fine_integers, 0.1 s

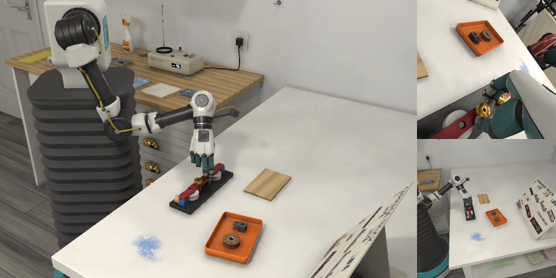R 416 -336 63, 0 0 -100, -5 -100 0, 18, tips 16 30 124, 23 63 125, 6 62 124, -11 43 56, -22 41 51. Base. Camera 364 -1542 825, 4 88 -47, 100 -4 1
41634,-33598,6288,31381,-752,38,1772,1553,2961,12417,2323,6275,12459,649,6192,12438,-1051,4262,5576,-2184,4150,5107,0,0,0

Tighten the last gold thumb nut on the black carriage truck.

41637,-33773,6221,31378,-692,-16,1695,1501,2853,12417,2331,6325,12460,649,6246,12440,-1075,4290,5537,-2137,4148,5111,10,20,3
